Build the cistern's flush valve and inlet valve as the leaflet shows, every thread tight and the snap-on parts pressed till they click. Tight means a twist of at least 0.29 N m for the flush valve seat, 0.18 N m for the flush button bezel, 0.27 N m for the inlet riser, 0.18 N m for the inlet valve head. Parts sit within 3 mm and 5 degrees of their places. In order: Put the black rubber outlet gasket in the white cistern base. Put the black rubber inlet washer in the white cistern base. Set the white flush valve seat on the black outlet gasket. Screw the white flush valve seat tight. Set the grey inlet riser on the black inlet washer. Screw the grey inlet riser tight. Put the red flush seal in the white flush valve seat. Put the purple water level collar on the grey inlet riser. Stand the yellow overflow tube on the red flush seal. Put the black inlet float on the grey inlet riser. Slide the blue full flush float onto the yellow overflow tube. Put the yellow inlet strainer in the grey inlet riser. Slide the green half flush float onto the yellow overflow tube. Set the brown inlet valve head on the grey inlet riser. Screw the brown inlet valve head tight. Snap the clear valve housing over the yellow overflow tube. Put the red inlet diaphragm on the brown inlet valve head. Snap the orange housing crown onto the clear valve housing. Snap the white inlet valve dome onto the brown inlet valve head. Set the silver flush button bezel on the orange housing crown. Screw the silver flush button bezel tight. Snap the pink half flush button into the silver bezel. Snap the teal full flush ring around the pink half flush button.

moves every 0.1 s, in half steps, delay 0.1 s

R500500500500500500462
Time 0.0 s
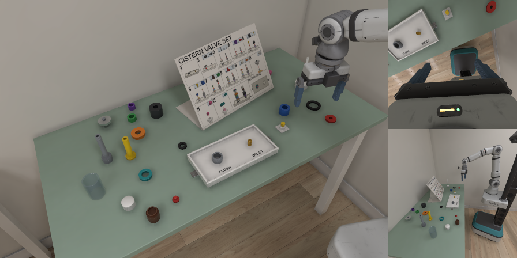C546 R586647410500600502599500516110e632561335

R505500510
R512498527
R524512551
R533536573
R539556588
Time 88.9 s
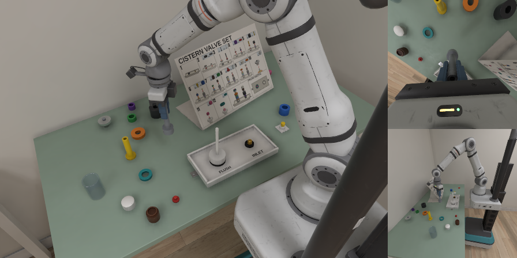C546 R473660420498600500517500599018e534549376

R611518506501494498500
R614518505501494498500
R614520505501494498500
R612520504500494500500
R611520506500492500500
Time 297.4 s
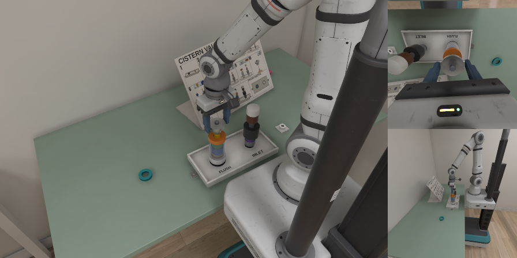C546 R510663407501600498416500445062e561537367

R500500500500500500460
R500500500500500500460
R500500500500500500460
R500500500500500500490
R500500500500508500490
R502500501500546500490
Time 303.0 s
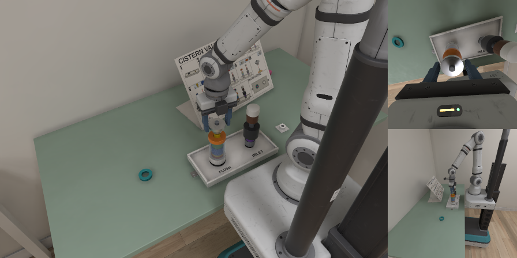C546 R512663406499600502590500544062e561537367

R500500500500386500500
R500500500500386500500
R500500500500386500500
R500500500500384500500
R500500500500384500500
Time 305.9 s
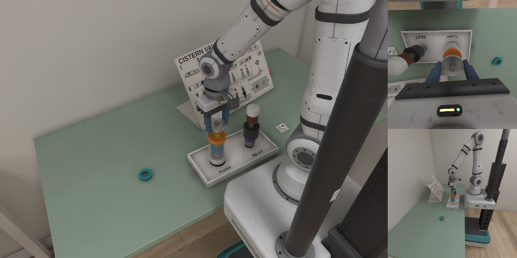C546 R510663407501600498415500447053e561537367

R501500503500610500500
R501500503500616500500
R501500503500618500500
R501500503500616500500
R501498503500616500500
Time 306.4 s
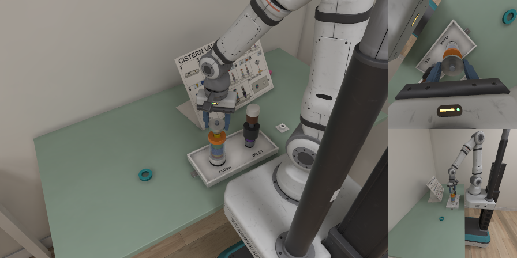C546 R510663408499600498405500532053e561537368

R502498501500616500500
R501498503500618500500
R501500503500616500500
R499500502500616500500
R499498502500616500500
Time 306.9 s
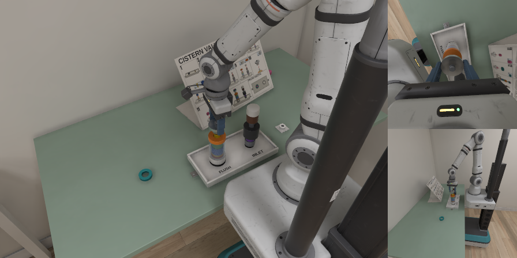C546 R512664407498600500478500597053e561537368

R499498502500618500500
R502498501500618500500
R500498500500616500500
R500498500500614500500
R500500500500614500500
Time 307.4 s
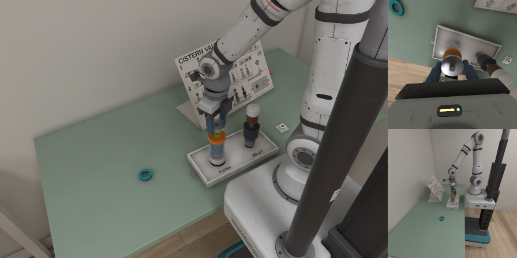C546 R512664406499600501572500570053e561537367

R500500500500616500500
R501498503500616500500
R501498503500616500500
R499498502500616500500
R499498502500614500500
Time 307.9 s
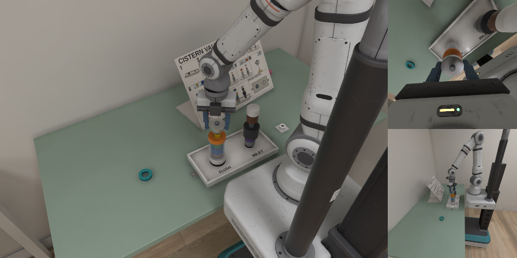C546 R511664406501600502597500476053e561537368

R499498502500614500500
R499498502500616500500
R499498502500616500500
R499498502500616500500
R499498502500614500500
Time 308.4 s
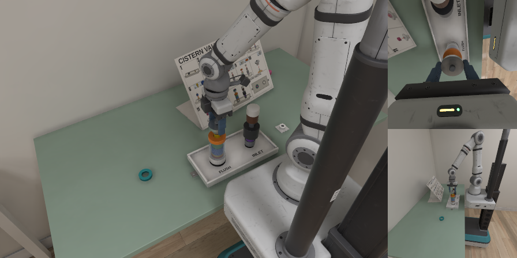C546 R510664406502600500531500405053e560537368

R499498502500608500500
R499498502500570500500
R499498502500528500500
hold
hold
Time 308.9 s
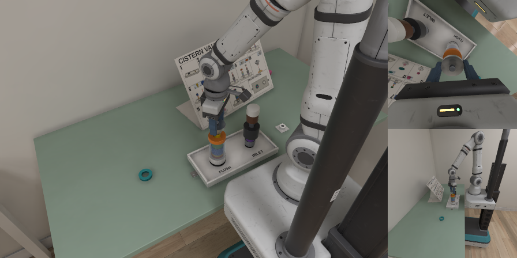C546 R510664406502600499460500408053e560537368

R499498502500500500514
R499498502500500500510
hold
hold
hold
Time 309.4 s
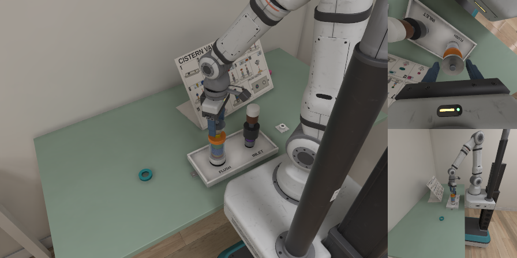C546 R510664407501600499460500408063e560537368

hold
R501500498500492500500
R501500498500454500500
R500500500500414500500
R500500500500390500500
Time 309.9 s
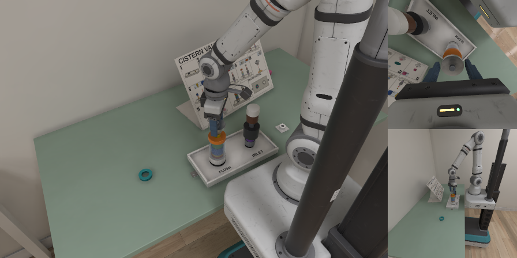C546 R510664406502600499480500402063e561537368

R500500500500386500500
R500500500500384500500
R500500500500384500500
R500500500500386500500
R500500500500386500500
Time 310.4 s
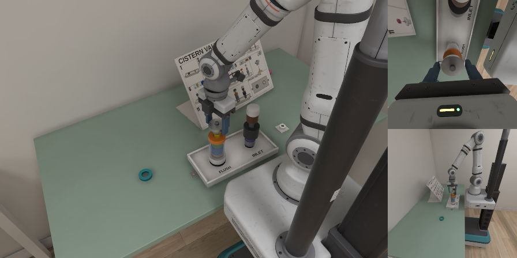C546 R511664406501600501572500431063e560537368

R500498500500384500500
R502498501500384500500
R502500501500386500500
R500500500500386500500
R500500500500384500500
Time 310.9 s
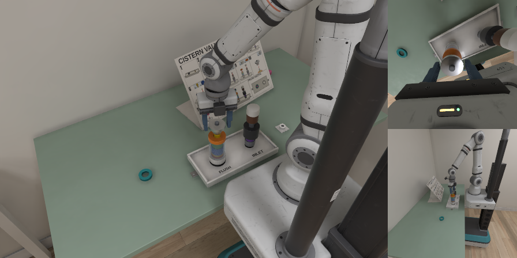C546 R512664406500600502597500525063e561537367

R500500500500384500500
R500500500501386498500
R500500500501386498500
R500500500500384500500
R500500500500384500500
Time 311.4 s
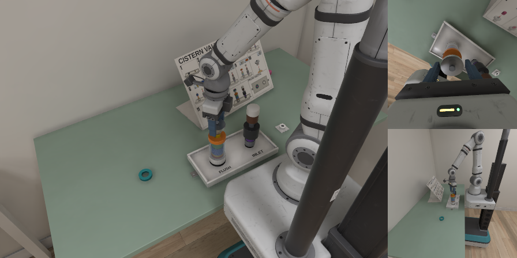C546 R512664407499600501530499595063e561537368

R500498500500386500500
R500498500500386500500
R500500500500386500500
R500500500500384500500
R500500500500384500500
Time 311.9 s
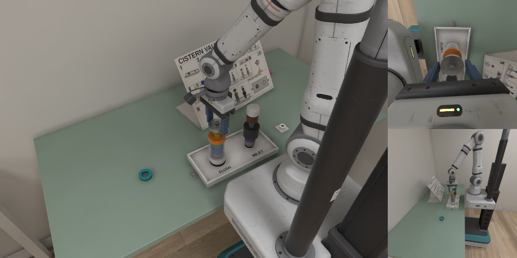C546 R511664408498600499435500576063e561537368

R500500500500384500500
R500500500500386500500
R500500500502386501500
R500500500502386501500
R500500500500392500500
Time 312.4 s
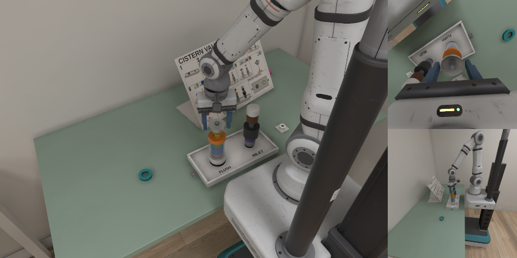C546 R510664407500600499401500484063e561537368

R500498500500430500500
R500500500500472500500
hold
R500500500500500500500
R499500502500500500460
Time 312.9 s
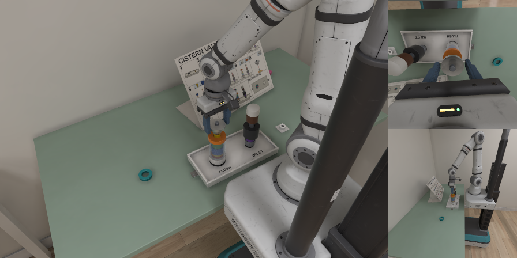C546 R510664407500600499416500446063e561537368

R500498500500500500460
R500498500500500500460
R500500500500500500460
R500500500500500500460
R500500500500500500490
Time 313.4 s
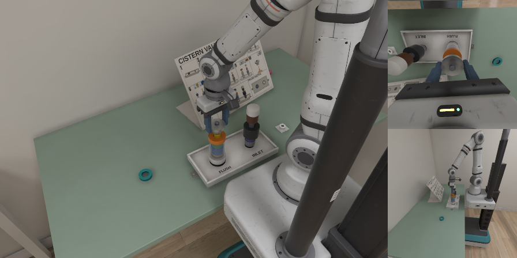C546 R510664407500600499416500446052e561537368

R500500500500508500490
R500500500500546500490
R500500500500586500500
R500500500500608500500
R502500501500612500500
R502500501500614500500
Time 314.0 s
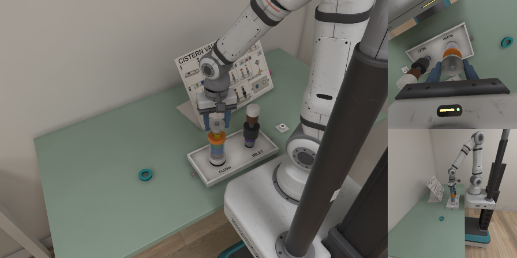C546 R510664407500600499400500492052e561537368

R500500500500614500500
R500500500500614500500
R500500500500614500500
R500500500500614500500
R500500500500614500500
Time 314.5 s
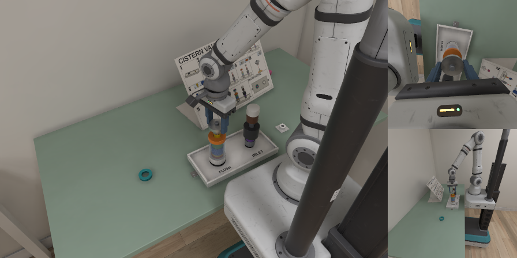C546 R511664408499600499440500580052e561537368

R499500502500614500500
R499500502500610500500
R499500502502594501500
R499500502502574501500
R499500502500558500500
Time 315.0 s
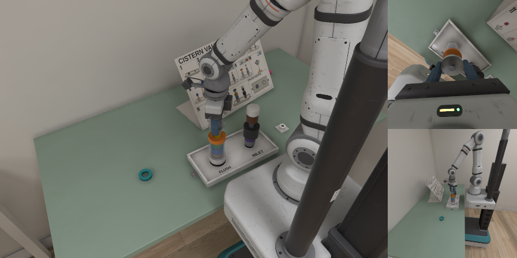C546 R512664407499600501530500595052e560537368

R500500500502546501500
R499500502502536501500
R502500501500530500500
R500500500500520500500
hold
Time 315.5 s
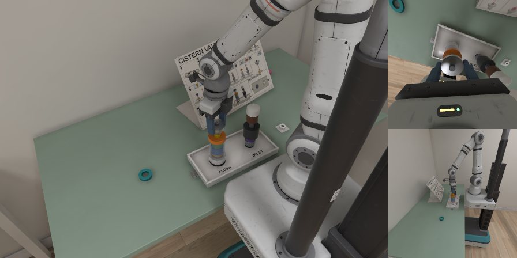C546 R512664407499600501562500578052e561537368

R499500502
hold
R499500502500506500514
R499500502500506500513
hold
hold
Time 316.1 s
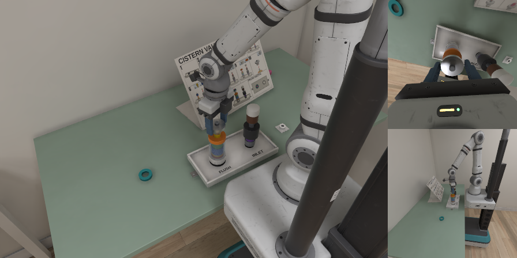C546 R512664407499600501565500576064e560537368

hold
hold
hold
hold
R500476500
R500448500
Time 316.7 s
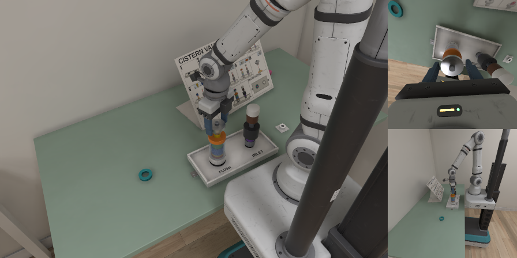C546 R512664407499600501566500575065e560537368

R507418504500494500500
R514402515500488500500
R530406539500484500500
R546422561500482500474
R561452578500482500500
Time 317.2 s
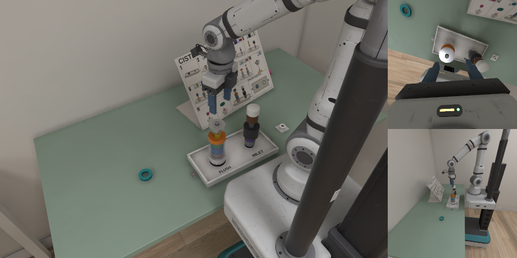C546 R516643412498600501559500581065e573537358

R571474587501482498500
R576496591501484498500
R576508591501484498500
R576518591501484498500
R573522594501486498500
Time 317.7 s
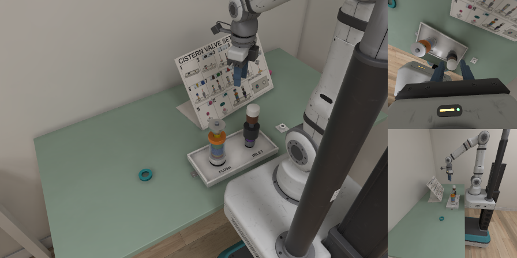C546 R534638434498600501547500588039e570536359

R570524596501486498500
R568524597501486498500
R568524597503486499500
R565524600503488499500
R562526601503488499500
